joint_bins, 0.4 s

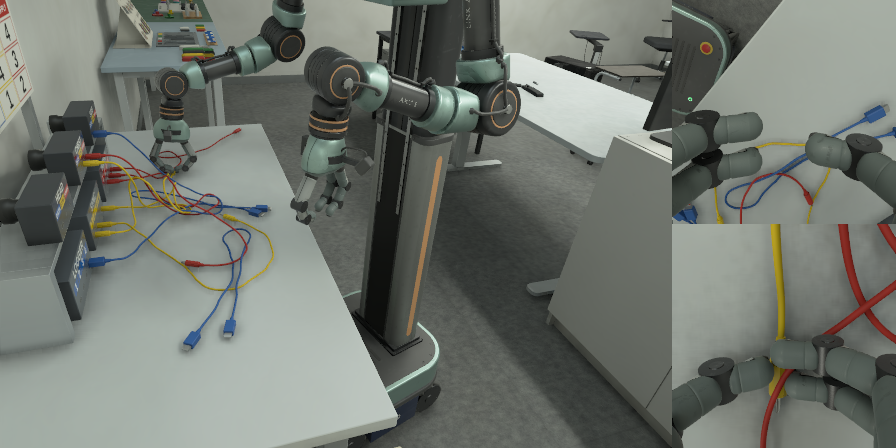R joints -3 18 81 23 -70 17, 425 -342 8, 15 8 -99, 92 -37 11, 2, tips 0 -14 129, 12 1 129, -12 8 131. L joints -14 13 124 13 -105 -149, 352 273 171, 8 -1 -100, 92 39 7, 24, tips 0 21 129, 12 -20 131, -12 -20 130. Torso joints 887. Base. Camera 715 838 580, -49 -69 -53, -83 56 5

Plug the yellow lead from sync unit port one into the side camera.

129 123 129 116 124 134 0 128 128 129 128 128 128 128 128 129 128 128 128 128 128 128 48 128 128 128 128 128 128 128 128 128 128 128 128 128
